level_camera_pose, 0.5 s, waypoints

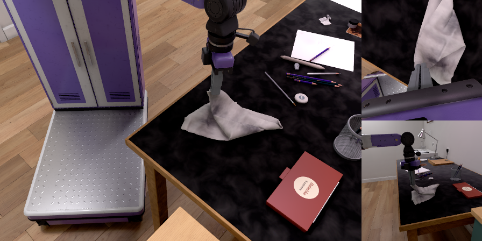R 108 612 632, 1 100 -6, 14 -6 -99, 2. Camera 1436, 1 77 64, 100 -1 0
R527653408501600494514494401002

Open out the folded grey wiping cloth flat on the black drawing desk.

R527628381500600500513500401002
